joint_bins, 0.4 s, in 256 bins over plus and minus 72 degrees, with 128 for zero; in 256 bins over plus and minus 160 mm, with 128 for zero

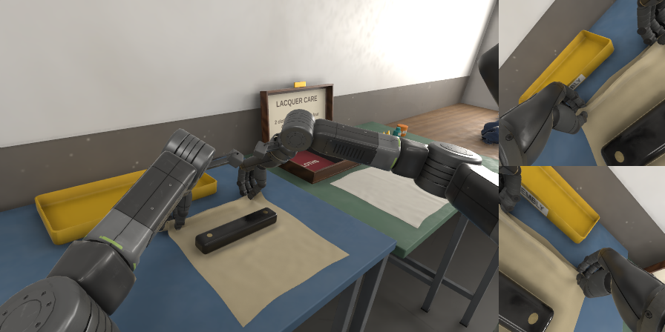R joints 97 42 -82 82 69 -67 34, 651 -223 15, -6 0 -100, 99 15 -6, 0, tips 19 50 118, 24 59 124, 4 54 123, -12 56 122, -28 58 110. L joints 89 9 -68 71 47 -83 48, 645 -10 14, -5 1 -100, -99 13 5, 0, tips 16 -44 120, 21 -56 124, 4 -54 122, -12 -57 122, -28 -59 110. Torso joints 181. Base. Camera 123 261 432, 68 -60 -42, -63 -77 8

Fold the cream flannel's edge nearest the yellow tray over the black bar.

129 129 128 130 127 127 129 0 128 130 127 128 126 128 128 126 128 128 126 128 128 126 128 128 128 128 129 128 127 129 0 128 126 127 128 131 128 128 130 128 128 132 128 129 131 128 128 128 128 128
